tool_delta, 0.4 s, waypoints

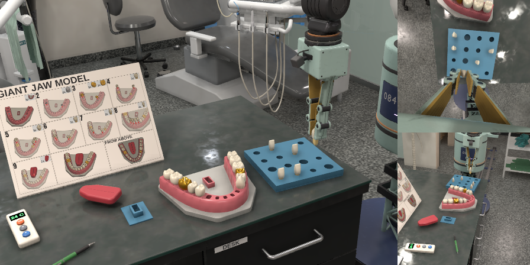R 285 571 1129, 0 100 0, -26 0 97, 19. Base. Camera 689, -3 45 89, 100 6 0

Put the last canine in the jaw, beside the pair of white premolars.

R654450479499499536481 B500500500
